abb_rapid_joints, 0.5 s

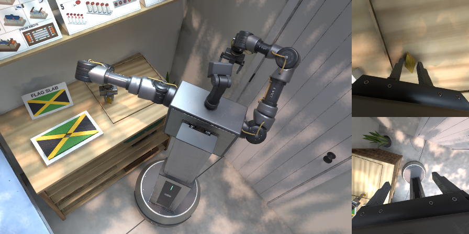R joints 140 2 -114 98 -61 47 -173, 456 -25 434, 0 0 -100, 0 -100 0, 110. L joints 69 105 -113 112 -48 -10 -52, 170 618 37, 0 0 -100, 59 -81 0, 35. Torso joints 832. Base. Camera -751 62 1574, 54 5 -84, 35 -92 17
T_ROB_R: MoveAbsJ [140.2,2.3,-113.9,98.0,-60.7,46.8,-172.7], vmax, fine, tool0;
T_ROB_R: g_MoveTo 110.0;
T_ROB_L: MoveAbsJ [68.9,105.1,-112.7,112.1,-47.6,-9.7,-52.0], vmax, fine, tool0;
T_ROB_L: g_MoveTo 35.5;
Set_torso [832.3];
Set_base [0.0,0.0,0.0];

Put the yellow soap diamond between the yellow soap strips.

T_ROB_L: MoveAbsJ [68.9,105.1,-112.5,112.0,-47.8,-9.6,-52.0], vmax, fine, tool0;
T_ROB_L: g_MoveTo 25.5;
Set_base [0.0,-0.2,0.0];
